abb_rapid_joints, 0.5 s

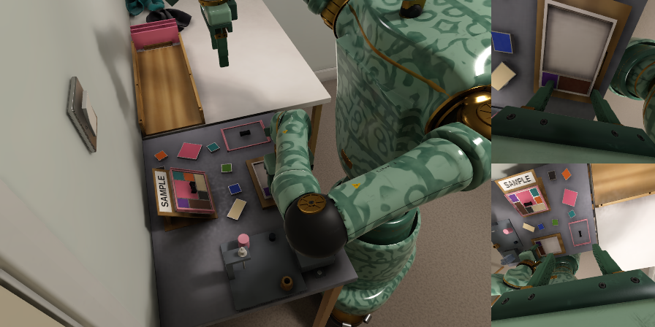R joints 134 46 -95 111 -105 123 -156, 433 -196 320, 0 0 -100, 0 -100 0, 71. L joints 98 15 -107 122 104 -91 46, 333 22 34, 0 0 -100, -100 1 0, 70. Torso joints 247. Base. Camera 547 514 746, -14 -64 -76, -96 27 -5
T_ROB_R: MoveAbsJ [134.0,45.6,-94.8,111.0,-104.8,122.8,-155.9], vmax, fine, tool0;
T_ROB_R: g_MoveTo 71.1;
T_ROB_L: MoveAbsJ [98.0,14.9,-107.5,122.5,103.9,-91.1,46.4], vmax, fine, tool0;
T_ROB_L: g_MoveTo 70.5;
Set_torso [246.9];
Set_base [0.0,0.0,0.0];

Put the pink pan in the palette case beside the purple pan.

T_ROB_R: MoveAbsJ [129.3,45.8,-95.7,111.2,-107.1,118.6,-151.2], vmax, fine, tool0;
T_ROB_R: g_MoveTo 71.0;
T_ROB_L: MoveAbsJ [102.8,16.9,-104.2,125.1,110.8,-93.1,46.3], vmax, fine, tool0;
T_ROB_L: g_MoveTo 70.1;
